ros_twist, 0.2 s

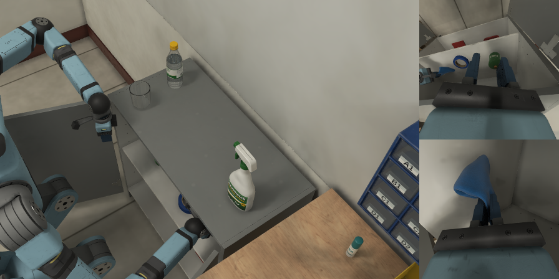R 655 -359 543, 69 13 -71, 70 14 70, 8. L 446 88 777, 0 -1 -100, 42 91 -1, 36. Camera 109 -990 2178, 37 48 -80, 82 -57 4

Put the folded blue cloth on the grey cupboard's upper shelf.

right_twist: {linear: {x: -0.059, y: -0.059, z: -0.066}, angular: {x: -0.05, y: 0.15, z: 0.00}}
right_gripper: {position: 0.005}
left_twist: {linear: {x: 0.000, y: 0.000, z: 0.000}, angular: {x: 0.00, y: 0.00, z: 0.00}}
left_gripper: {position: 0.036}
